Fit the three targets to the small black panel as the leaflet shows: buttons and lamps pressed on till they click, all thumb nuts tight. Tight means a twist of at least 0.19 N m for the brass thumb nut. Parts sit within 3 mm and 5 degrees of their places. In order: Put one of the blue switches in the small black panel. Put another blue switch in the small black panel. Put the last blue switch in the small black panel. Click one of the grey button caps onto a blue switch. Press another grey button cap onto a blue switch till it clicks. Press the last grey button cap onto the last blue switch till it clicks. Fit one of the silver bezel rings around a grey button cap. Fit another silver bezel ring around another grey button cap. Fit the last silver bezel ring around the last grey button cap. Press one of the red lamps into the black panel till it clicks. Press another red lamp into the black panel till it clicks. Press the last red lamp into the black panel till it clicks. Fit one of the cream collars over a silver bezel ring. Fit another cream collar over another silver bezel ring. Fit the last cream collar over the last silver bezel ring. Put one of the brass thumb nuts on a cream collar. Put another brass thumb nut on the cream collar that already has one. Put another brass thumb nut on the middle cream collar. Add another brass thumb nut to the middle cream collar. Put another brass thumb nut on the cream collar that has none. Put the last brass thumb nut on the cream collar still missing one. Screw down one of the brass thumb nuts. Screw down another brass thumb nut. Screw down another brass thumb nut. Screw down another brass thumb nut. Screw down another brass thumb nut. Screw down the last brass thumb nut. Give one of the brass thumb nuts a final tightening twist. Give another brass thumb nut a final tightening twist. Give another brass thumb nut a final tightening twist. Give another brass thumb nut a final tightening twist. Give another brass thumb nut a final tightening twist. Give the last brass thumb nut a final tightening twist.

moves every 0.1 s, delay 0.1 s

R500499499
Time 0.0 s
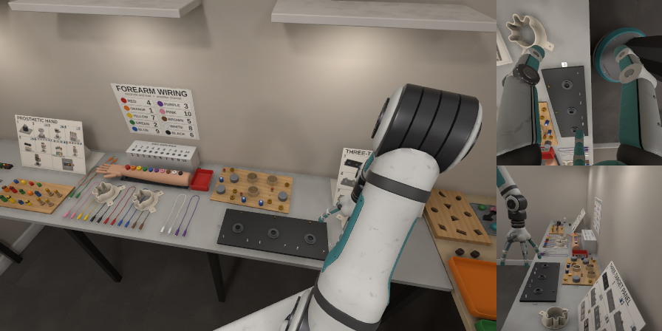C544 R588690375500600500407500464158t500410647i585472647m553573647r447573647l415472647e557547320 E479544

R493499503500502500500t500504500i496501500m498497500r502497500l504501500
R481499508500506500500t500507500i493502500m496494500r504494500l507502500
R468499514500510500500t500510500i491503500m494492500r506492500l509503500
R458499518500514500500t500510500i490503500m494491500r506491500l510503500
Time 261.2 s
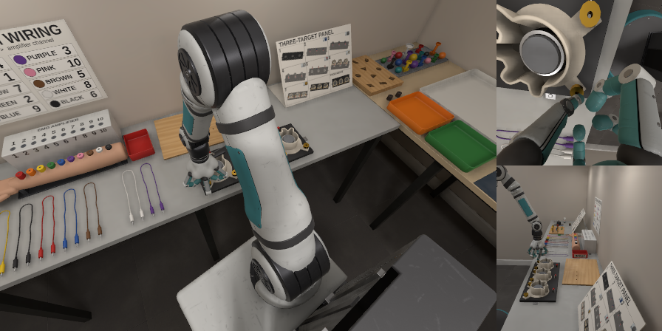C553 R462692375500600500485500401020t500500647i526491608m516522609r484522609l474492608e493545328 E463554

R503501500500462500500
R502505499500483500500
R501505499500509500500
R500504498500534500500
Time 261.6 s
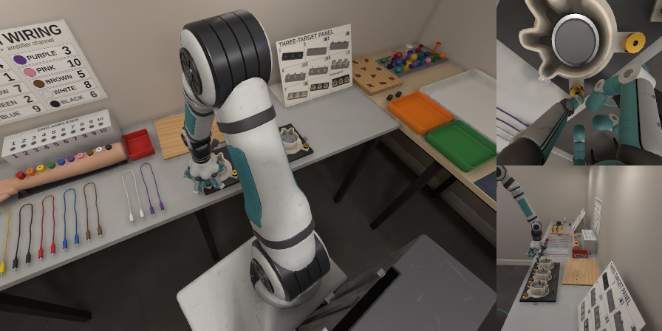C553 R463693376500600500526500404021t500502646i526491608m516522609r484522609l474492608e493545329 E463554

R498504498500548500500t500497501
R497504498499552500500
R497503499499553500500t500496502
R497503500500553500500
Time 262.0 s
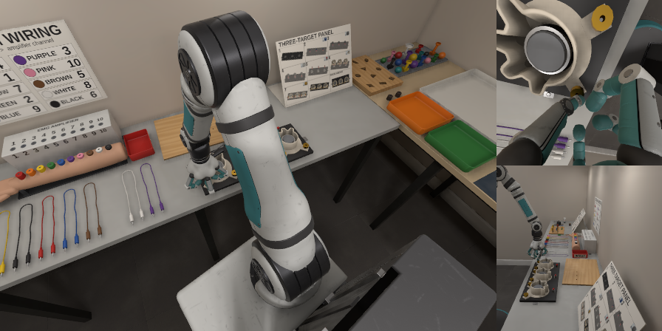C553 R461693376500600500451500413021t500502645i526491608m516522609r484522609l474492608e492545329 E463554

R498503501500552500500
R498504502500553500500t500496502
R498504503499554500500t500496503
R498503503500555500500t500495503
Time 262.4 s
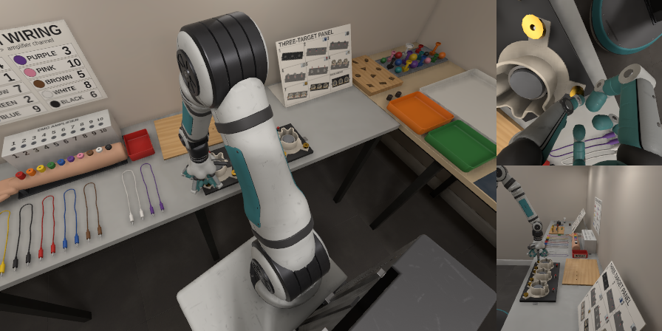C553 R461693377500600500407500463021t500502645i526491608m516522609r484522609l474492608e492546330 E463554

R499504503500555500500
R500504504500555500500t500494503
R502504504500555500500
R502504504500555500500
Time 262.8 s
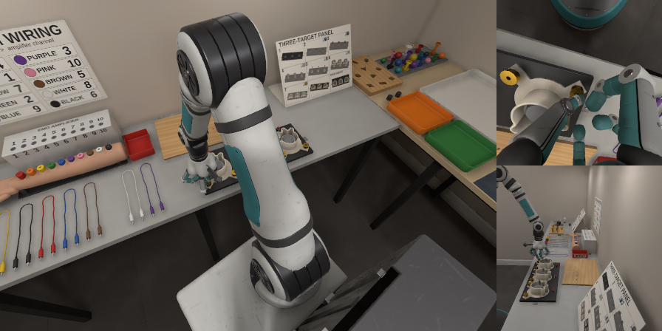C553 R460693378500600500409500541021t500501646i526491608m516522609r484522609l474492608e492546330 E463554

R503504503500555501500t500494503
R504504503500555500500
R505504502500555500500t500494504
R505504501500555500500
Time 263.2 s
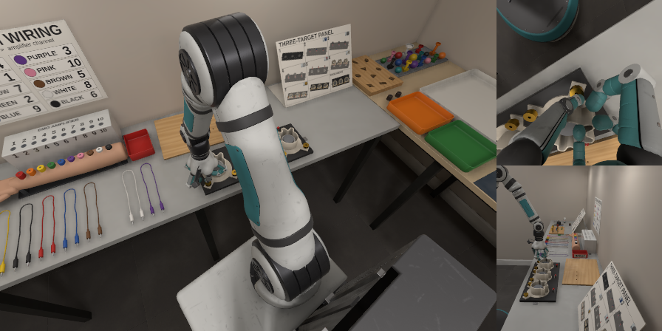C553 R462693379500600500476500597021t500501646i526491608m516522609r484522609l474492608e492546331 E463554

R505505500500555500500
R505505499500555500500t500492504
R505505499500555500500t500492503
R505505498500555500500t500493503
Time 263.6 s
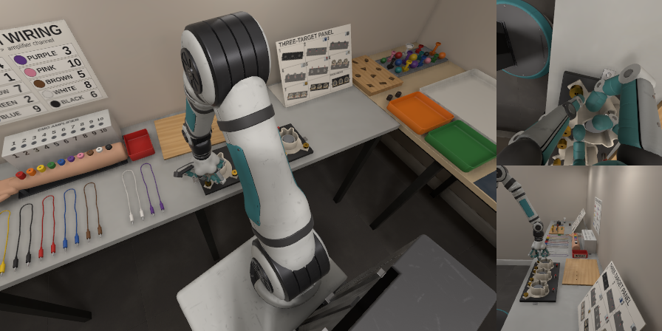C553 R463693380500600500544500590021t500501647i526491608m516522609r484522609l474492608e493546331 E463554

R504505497500554500500t500492503
R504505496499553500500t500492503
R503505496499553500500
R503504495500553499500
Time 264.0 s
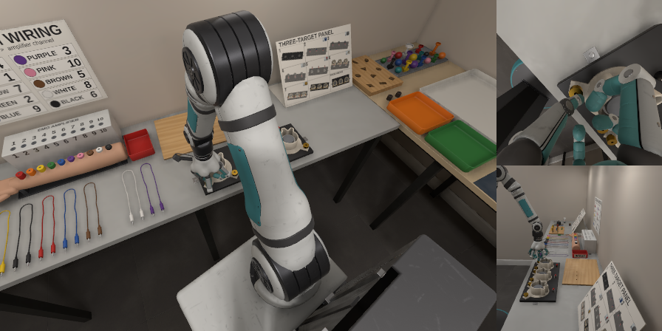C553 R464693379499600500595501532020t500501646i526491608m516522609r484522609l474492608e494546330 E463554

R502504495500553499500t500493504
R501504495500552500500t500494503
R500504495500552500500
R500503496499543500500
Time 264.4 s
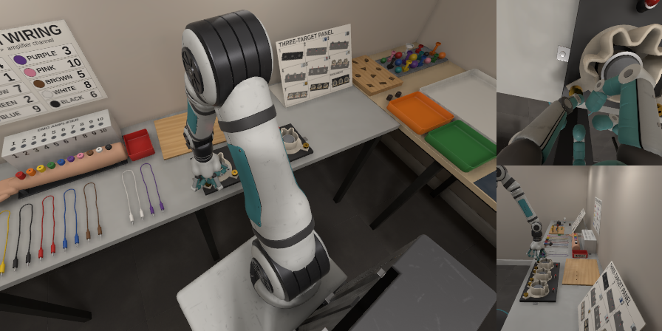C553 R464693377500600500590500457020t500501645i526491608m516522609r484522609l474492608e493545329 E463554

R500499497499523500500t500493504
R501497499500498500500t500492505
R502498501500472500500
R502499502500455500500t500495503
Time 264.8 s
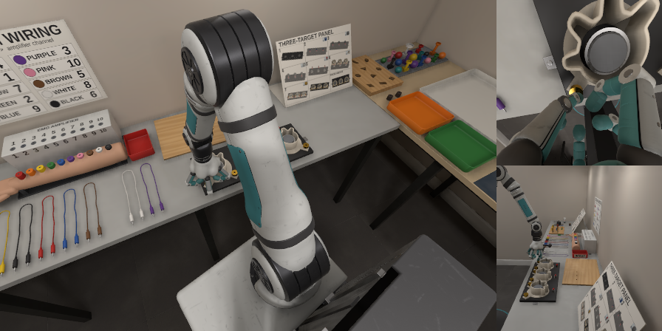C553 R464692376500600500581500441022t500496648i526491608m516522609r484522609l474492608e494545329 E463554

R502500503500450500500t500498502
R502500503500449501500t500499501
R501501503500449501500
R500501504500449500500t500500499
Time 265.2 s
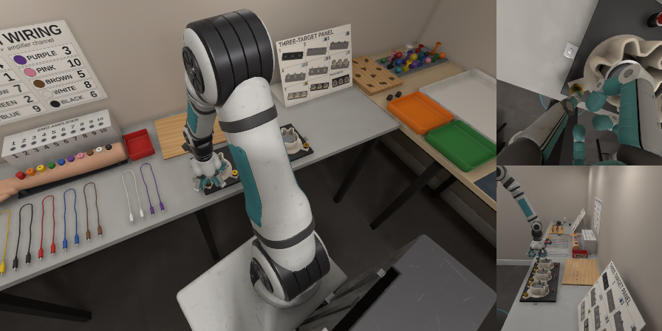C553 R464692378500600500599500512023t500496649i526491608m516522609r484522609l474492608e494545329 E463554

R499501503500448500500
R499501503500447500500
R498500502500446500500t500501500
R497500502500446500500
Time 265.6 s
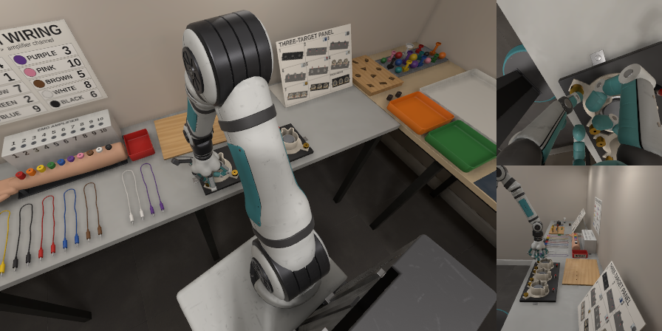C553 R464692379500600500562500578022t500497648i526491608m516522609r484522609l474492608e493546330 E463554

R498500501500452501500t500501500
R499499501500471501500
hold
Rt500501499
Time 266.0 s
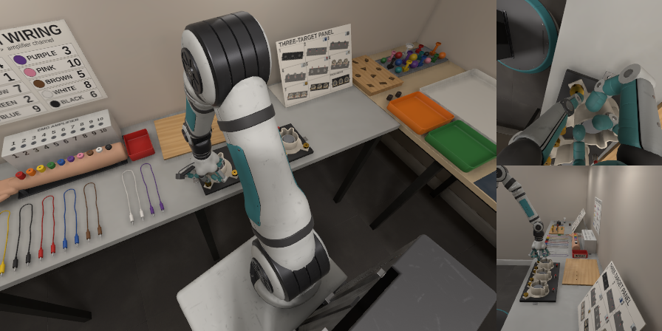C553 R463692379500600499511501599021t500498648i526491608m516522609r484522609l474492608e493546330 E463554

hold
R501500499501495500500
R499500499501476500500
R498499499500456500500
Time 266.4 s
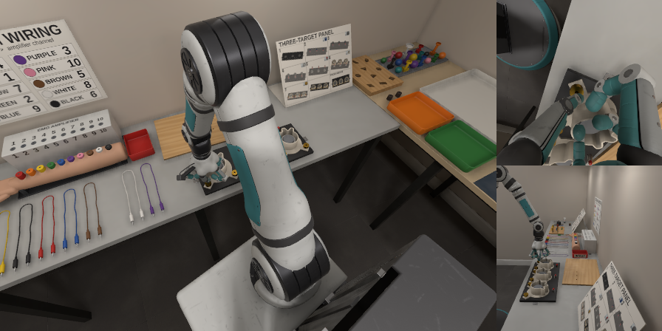C553 R462693379500600500495500600020t500500647i526491608m516522609r484522609l474492608e493546330 E463554

R498499499500448500500
R498499498500447500500
R498499497500446500500
R498499497500446500500
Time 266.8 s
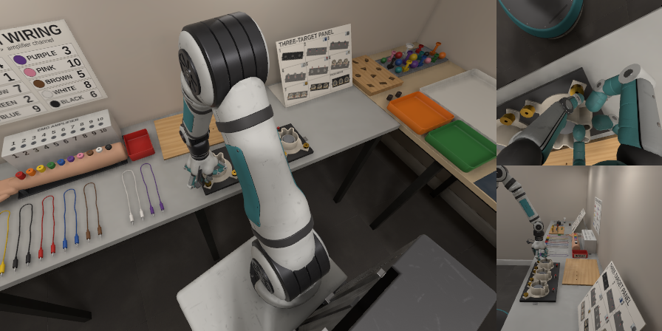C553 R461692379500600500426500567020t500500647i526491608m516522609r484522609l474492608e492546330 E463554

R499500497500447500500
R500500496500447500500
R501499496500446500500
R501499496500446500500
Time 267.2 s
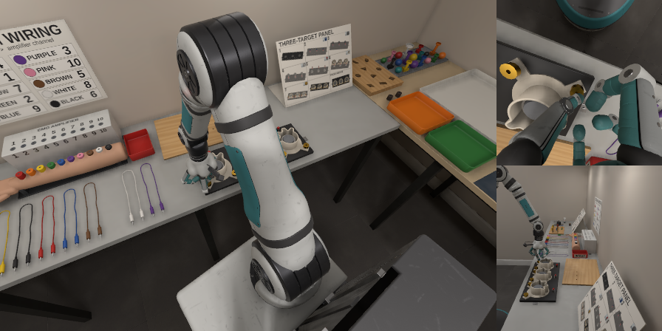C553 R460693377500600500400500493020t500500647i526491608m516522609r484522609l474492608e492546329 E463554

R502499496500447500500
R503499496500448500500
R504499497500448500500
R504500498500449500500
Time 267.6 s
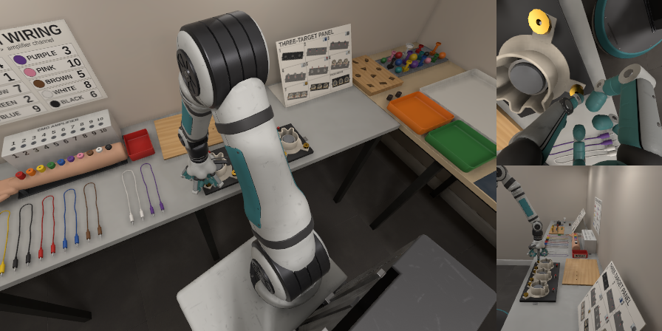C553 R461692376500600500442500418020t500500647i526491608m516522609r484522609l474492608e492545328 E463554

R504500498500449500500
R504499498500449500500
R504499499500449500500
R504500500500455500500
